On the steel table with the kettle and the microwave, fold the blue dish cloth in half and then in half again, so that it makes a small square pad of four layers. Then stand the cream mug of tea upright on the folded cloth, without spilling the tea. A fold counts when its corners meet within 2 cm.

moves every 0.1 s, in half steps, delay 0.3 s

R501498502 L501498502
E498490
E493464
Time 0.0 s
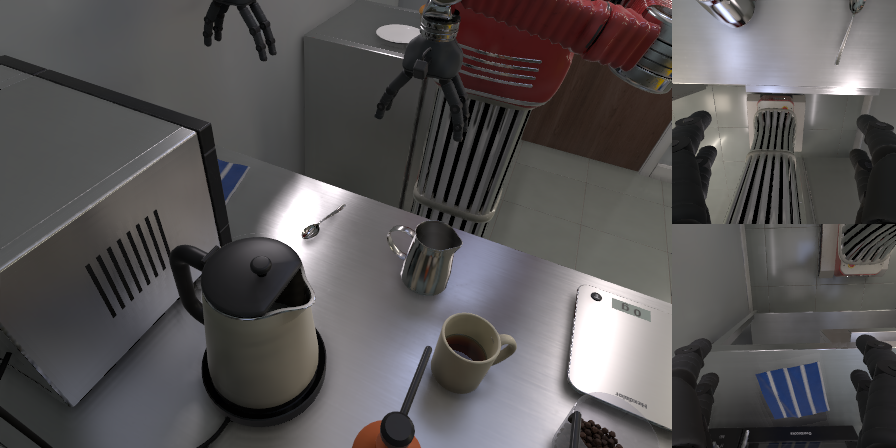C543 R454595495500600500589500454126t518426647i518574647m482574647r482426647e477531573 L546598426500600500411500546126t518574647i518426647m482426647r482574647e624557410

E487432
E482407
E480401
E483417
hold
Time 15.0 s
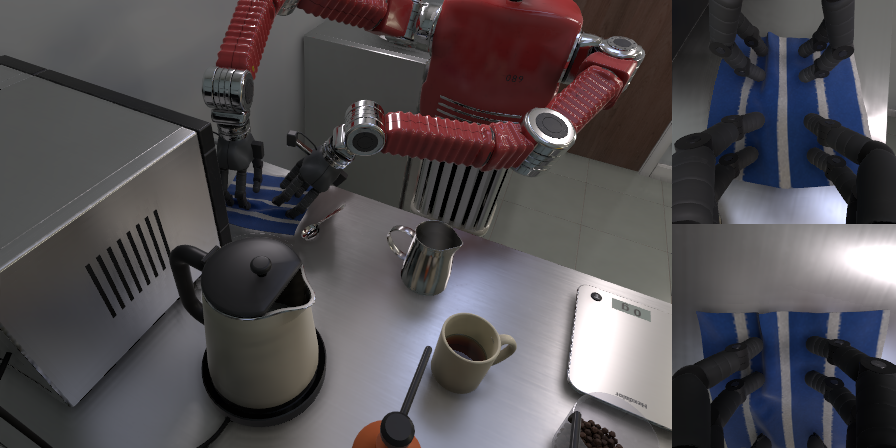C543 R460647427500600499522501598033t519476646i518526646m482526646r482475646e478565504 L484644423440579513522500598029t518523647i518477647m482467646r482531646e600606421

Rt500504500i500496500m500496500r500504500 Lt500495500i500505500m500500501
Rt500505500i500496500m500496500r500504500 Lt500495500i500505500r500500501
Rt500505500m500496500r500504500 Lt500495500i500505500
Ri500497501m500497501r500503501 Lt500495500i500505500
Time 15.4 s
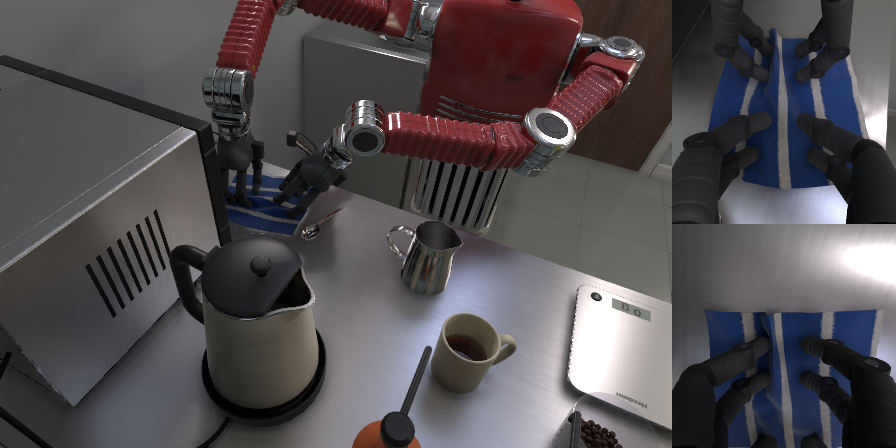C543 R460647427500600499522501598023t519482646i518521646m482521646r482480646e478565504 L484644423440579513522500598017t518516647i518483647m482467646r482531646e600606421

Rt500503501i500497501m500497501r500503501 Lt500495500i500505500
Rt500503501i500497501m500497501r500503501 Lt500495500i500505500
Rt500503501i500497501m500497501r500503501 Lt500495500i500505500
Rt500503501i500497501m500497501r500503501 Lt500495500i500505500
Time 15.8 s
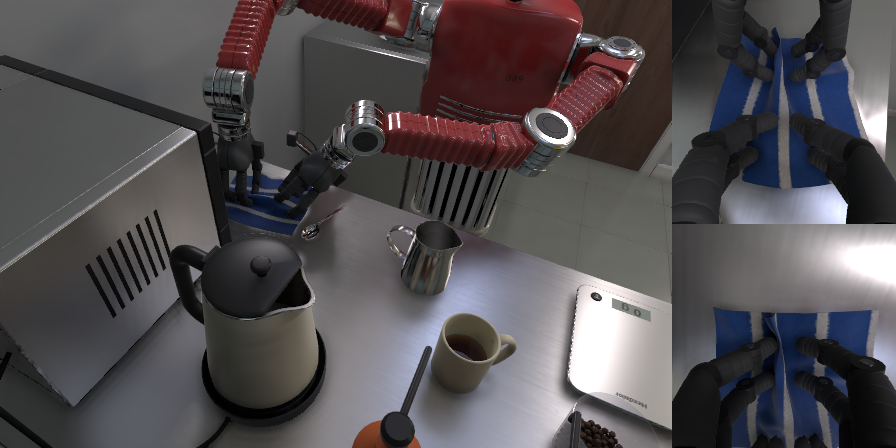C543 R460647427500600499522501598013t519487646i518517646m482517646r482484646e478565504 L484644423440579513522500598006t518510647i518488647m482467646r482531646e600606421

Rt500503501i500497501m500497501r500503501 Lt500495500i500505500
Rt500504501i500497501m500497501r500503501 Lt500495500i500506500
Rt500504501i500496501m500497501r500504501 Lt500495499i500507499
Rt500499501m500496501r500504501 Lt500497498i500504498m500501500r500499500
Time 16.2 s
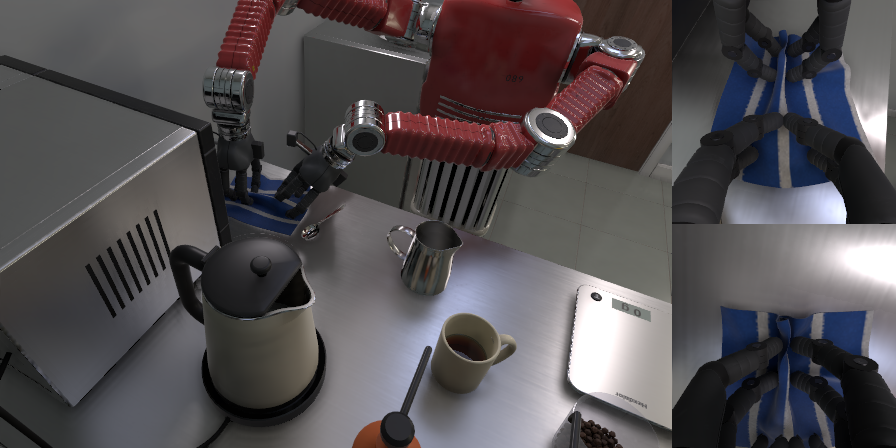C543 R460647427500600499522501598004t519493646i518513646m482512646r482489646e478565504 L484644423440579513522500598000t518505647i518492647m482467646r482531646e600606421

Rt500498500i500501500m500496500r500505500 Lt500488494i500517491m500515497r500485497
Ri500501500m500495500r500503500 Lt500476486i500533479m500533489r500468489
Rt500514494i500481492m500482491r500519491 Lt500467476i500546463m500548477r500453477
Rt500526485i500464478m500465477r500535477 Lt500464473i500549458m500540478r500462478
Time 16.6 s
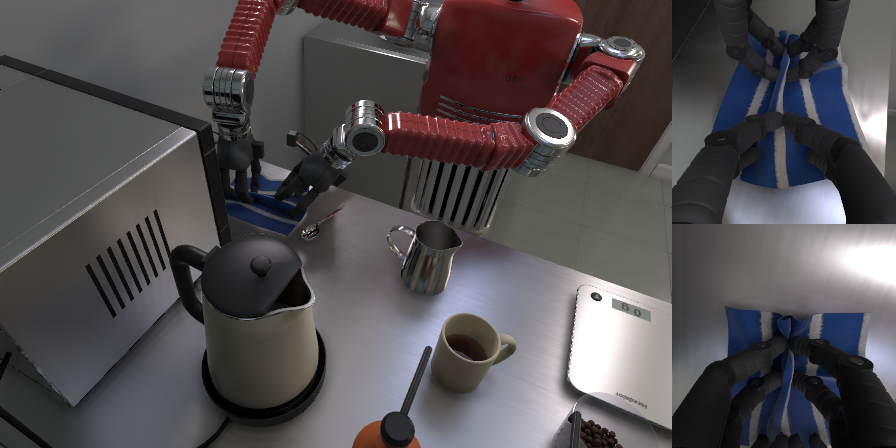C543 R460646427500600499522501598001t519494647i518512647m482509647r482492647e478565504 L484644423440579513522500598000t518504647i518493648m482468646r482530646e600606421

Rt500534475i500454464m500455462r500545462 Li500550457m500526486r500475486
Rm500455463 Lt500465474
R498518507t500533476i500454465 L497502500r500475486
R498512507r500544464 L497500500i500551457r500474485
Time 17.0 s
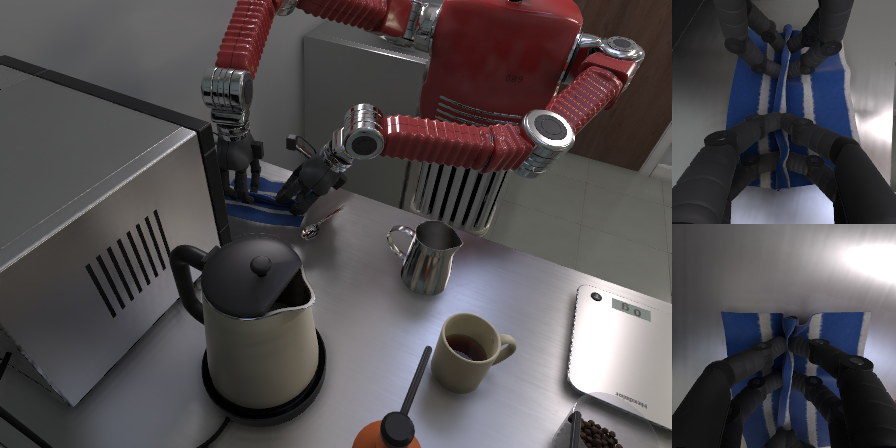C543 R460647427500600499522501598000t519496646i518511645m482508646r482493646e478565504 L484646423441580513522500598000t518502646i518493647m482492639r482507639e600607421

R497508505 L497496500m500526485r500474484
R498504504 L500492500m500526484
Li500551456m500527483r500473483
hold
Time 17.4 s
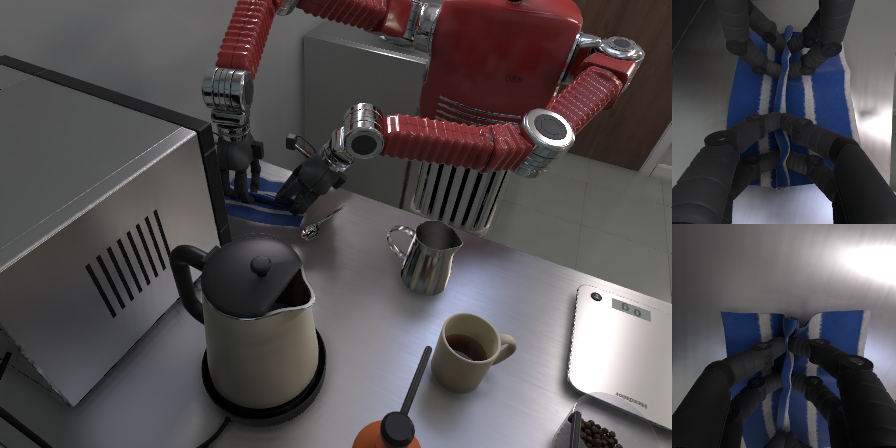C543 R459647427500600500522500598000t519496646i518511645m482508646r482493646e478565504 L484645422441580514522500598000t518501646i518493648m482492640r482507640e600606421

L498498501
L498498501i500552456
hold
R501502504 L501496502
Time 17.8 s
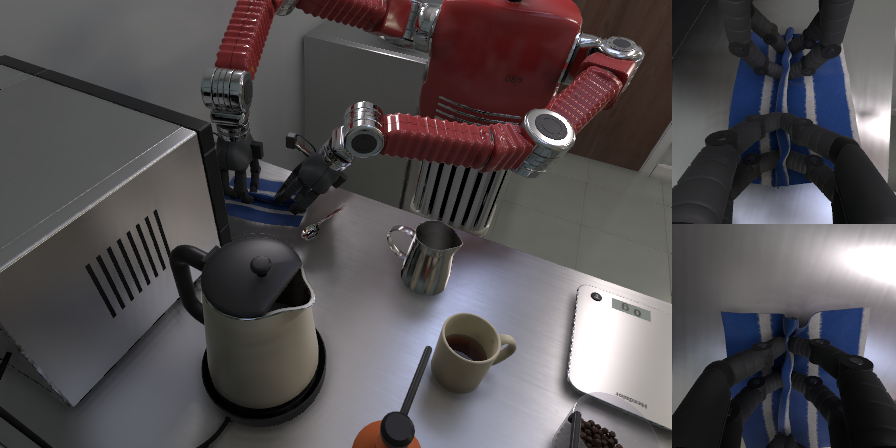C543 R459647427500600500522500598000t519496646i518511645m482508646r482493646e478565504 L484645422441580514522500598000t518501646i518493648m482492640r482507640e600606421

R500492503 L501486502r500473482
R500478503 L500474500
R501468502 L500468500
R501464502 L501466502
R500466500 L501466502
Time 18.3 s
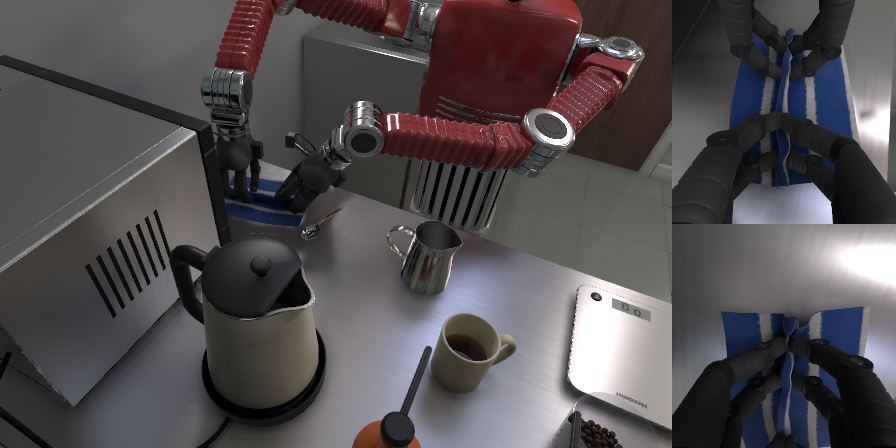C543 R459645428500600501522499598000t519496646i518511645m482508646r482493646e478564504 L484642422441580514522500598000t518502646i518493648m482492640r482507640e600604421

R499462498e501496504 L502464499
R500458497e504492502 L500458497
R500454497e507488502 L499452496
R501450494 L499450496
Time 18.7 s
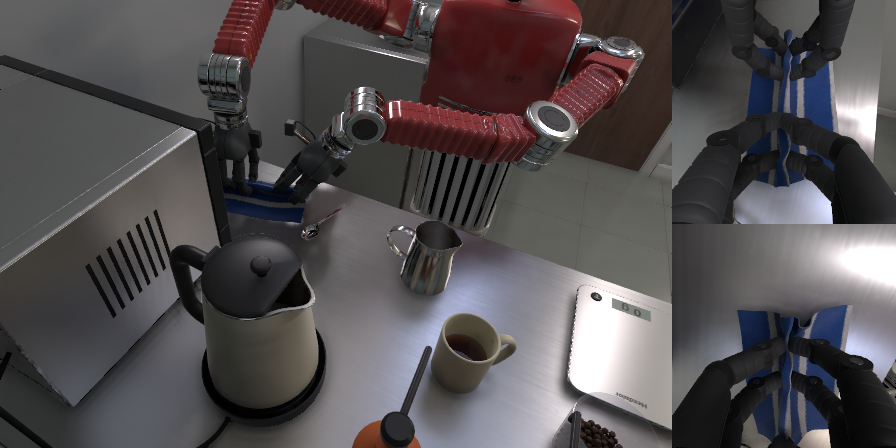C543 R459638427500600500522500598000t519496646i518511645m482508646r482493646e479562505 L484635422441580514522500598000t518502646i518493648m482492640r482507640e599601421

R501450494 L501450494
R499456496 L499456496
R499462496 L499462496
R500478497 L499478498
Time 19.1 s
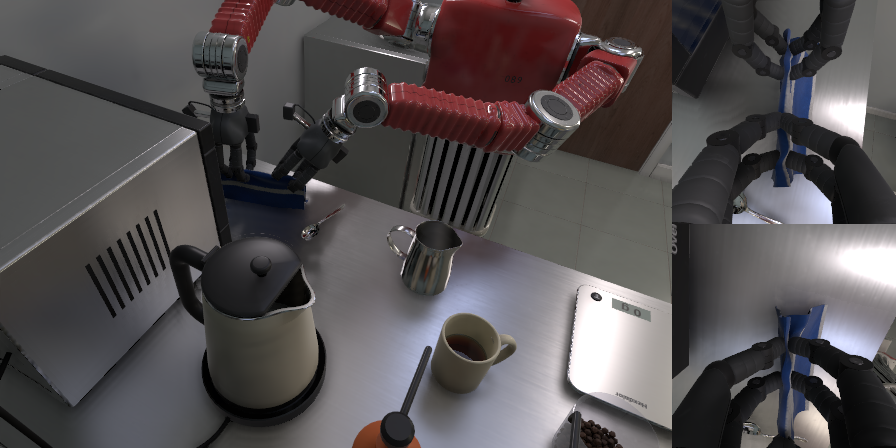C543 R459628426500600500522499598000t519496646i518511645m482508646r482493646e480559505 L484626421441580514522500598000t518502646i518493648m482492640r482507640e598595422

L500490500
R501498502
R500496503498500501500
hold
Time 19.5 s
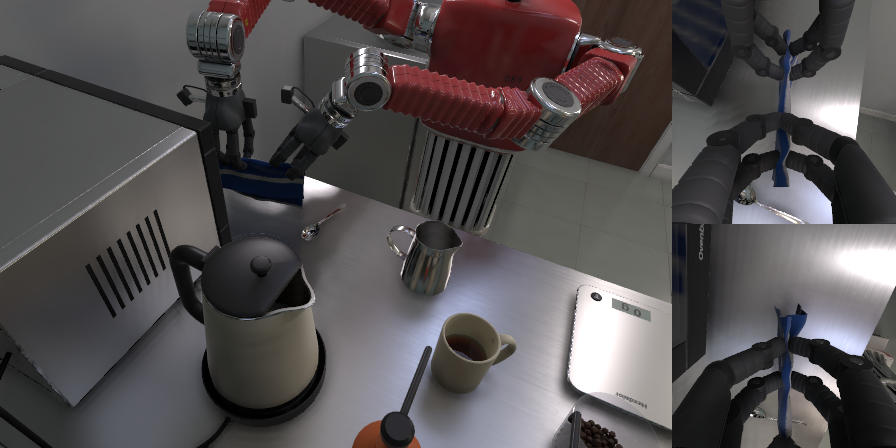C543 R459623425500600500522499598000t519496646i518511645m482508646r482493646e482557504 L483621420441580514522500598000t518502646i518493648m482492640r482507640e597592423

hold
hold
hold
hold
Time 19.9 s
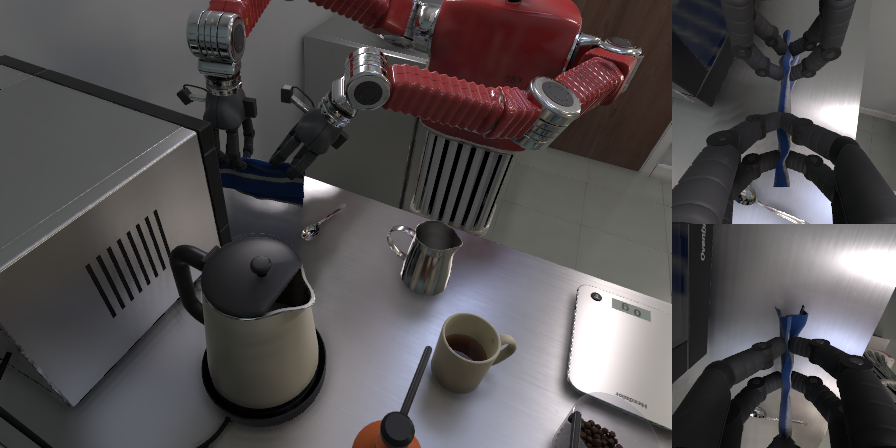C543 R459623425500600500522500598000t519496646i518511645m482508646r482493646e481557504 L483621420441580514522500598000t518502646i518493648m482492640r482507640e597592423

R502512506 L504510505
R503526510 L505524509
R503532513 L503532513
R504526517 L504528517
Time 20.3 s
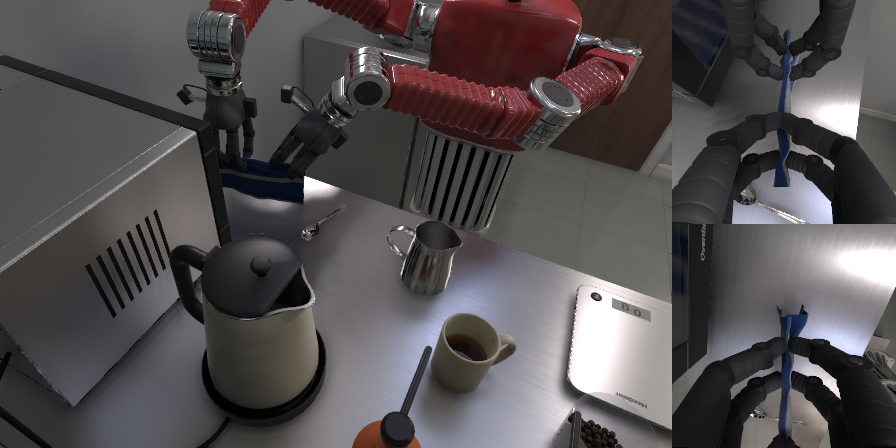C543 R459623425500600500522500598000t519496646i518511645m482508646r482493646e481557504 L483621420441580514522500598000t518502646i518493648m482492640r482507640e597592423

R505524522 L506526523
R507522525 L507522525
R507520525 L506520526
R507520528 L507520528
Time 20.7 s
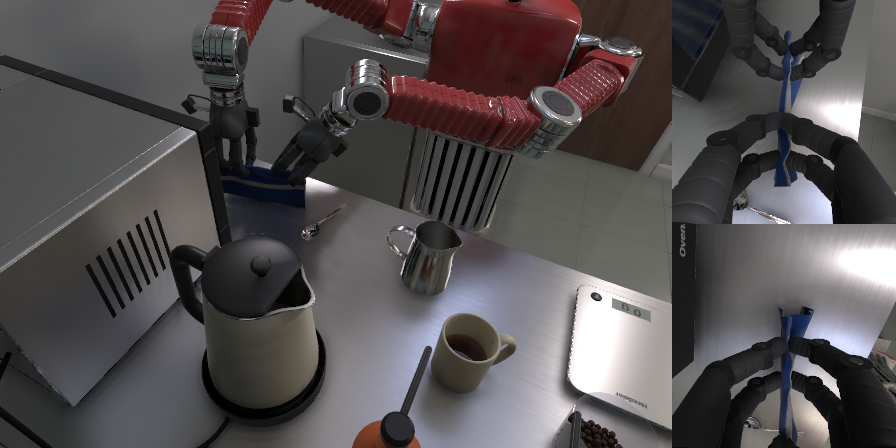C543 R459631429500600500522500598000t519496646i518511645m482508646r482493646e479558508 L484628423441580514522500598000t518502646i518493648m482492640r482507640e599597421

R507518531 L507518531
R507516531 L508518529
R507518528 L508518529
R505518529 L507518528
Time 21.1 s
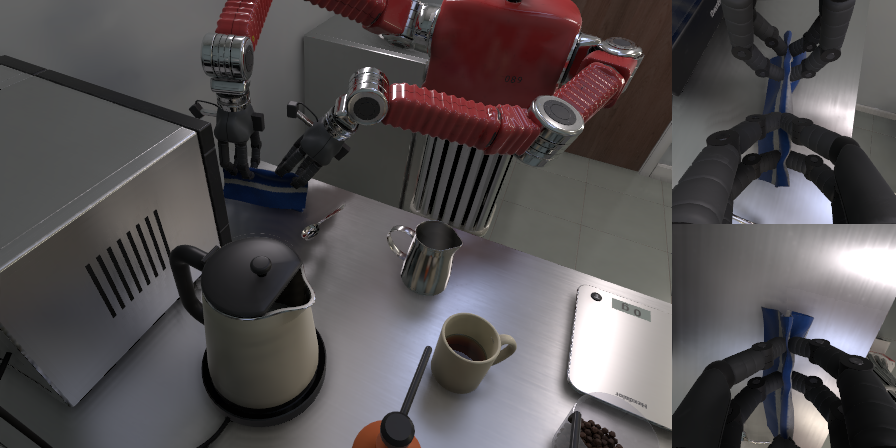C543 R461636434500600500522500598000t519496646i518511645m482508646r482493646e477558513 L485633429441580513522500598000t518502646i518493648m482492640r482507640e601600419

R507516531e487510528 L507516528
R508516532 L508516532
R508518529 L508518532
R507516528 L508516529
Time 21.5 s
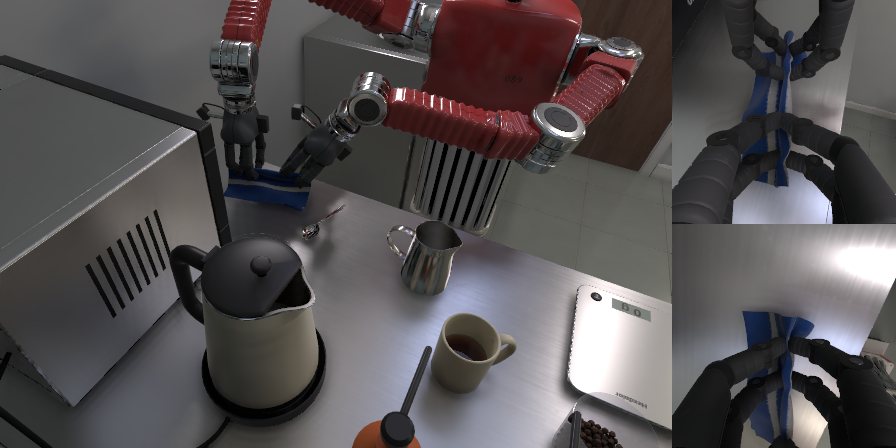C543 R462640439500600500522500598000t519496646i518511645m482508646r482493646e475559519 L486637434441580514522500598000t518502646i518493648m482492640r482507640e602602418

R507516528 L507516528
R506514526 L506514526
R504506517
L502500506
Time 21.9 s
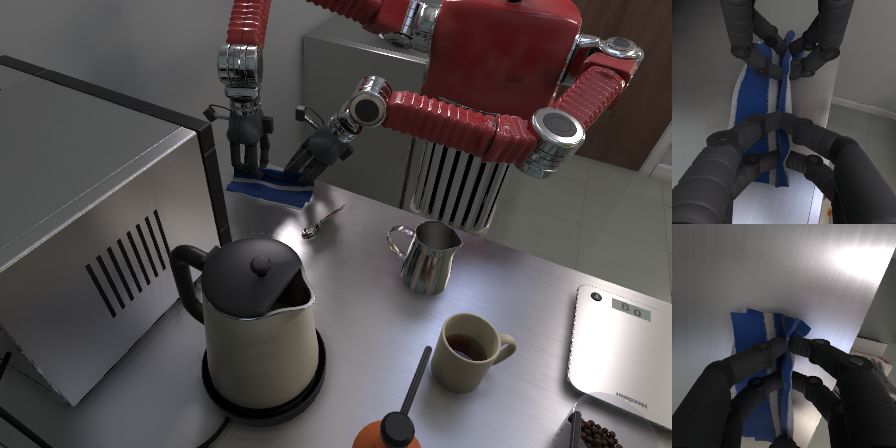C543 R463644446500600500522500598000t519496646i518511645m482508646r482493646e473560524 L488642441441580514522500598000t518502646i518493648m482492640r482507640e603605418

hold
hold
R499488493 L498486491
R498478484500502500500 L497474480
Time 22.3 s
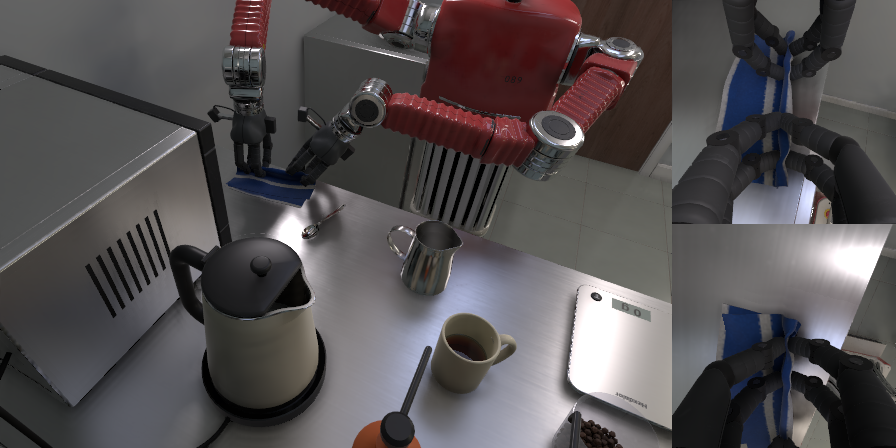C543 R464645448500600500522500598000t519496646i518511645m482508646r482493646e472561526 L488643443441580514522500598000t518502646i518493648m482492640r482507640e603605418

R495472478 L496468475
R495472478500502500500 L494468474
R495470478 L493468475
R497472480500502500500 L494470477
